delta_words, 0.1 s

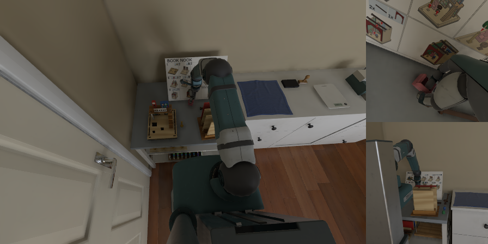R 58 836 621, -18 80 -57, 24 60 76, 0, tips 18 44 122, 18 61 108, 6 44 74. Base. Head -3 61. Camera 1651, 0 88 48, 100 0 0

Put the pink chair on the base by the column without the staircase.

R up 9t501505498i500498499m500501500 B500500500 E500500
